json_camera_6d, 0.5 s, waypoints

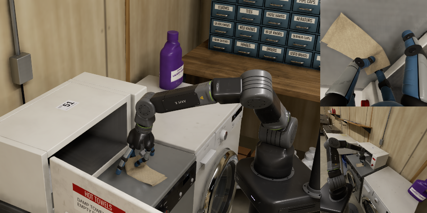R -89 204 1728, -20 83 52, -74 -48 48, 0, tips 0 -5 148, 90 0 145, -4 8 152, -90 0 145. Camera 1845, 2 -90 -44
{"arm": {"position": [-0.089, 0.204, 1.728], "rotation": [-0.642, 0.289, -0.710, -0.740, -0.475, 0.475], "gripper": 0.000, "thumb": [0.000, -0.005, 0.148], "index": [0.090, 0.000, 0.145], "middle": [-0.004, 0.008, 0.152], "ring": [-0.090, 0.000, 0.145]}}

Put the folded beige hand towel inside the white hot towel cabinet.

{"arm": {"position": [-0.111, 0.213, 1.746], "rotation": [-0.621, 0.294, -0.727, -0.748, -0.498, 0.438], "gripper": 0.000, "thumb": [0.000, 0.001, 0.144], "index": [0.106, 0.000, 0.135], "middle": [0.000, -0.006, 0.143], "ring": [-0.107, 0.000, 0.136]}}
